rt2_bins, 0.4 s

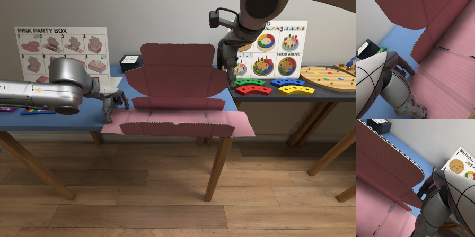R 578 -138 992, -4 0 -100, 100 0 -4, 77, tips 6 -31 124, 17 79 124, 7 47 80, -11 43 71. L 609 239 817, -1 1 -100, -91 41 2, 52, tips 11 -7 134, 16 -102 135, 7 -47 78, -11 -44 69. Base. Head 0 41. Camera 137 -1 1206, 75 0 -66, 0 -100 0

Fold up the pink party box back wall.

0 90 128 107 128 128 128 66 128 128 128 128 128 128 128 128 128 128 128 128 128 128 128 128 128 128 118 128 128 128 128 128 128 128 128 128 128 128 128 128 128 128 128 128
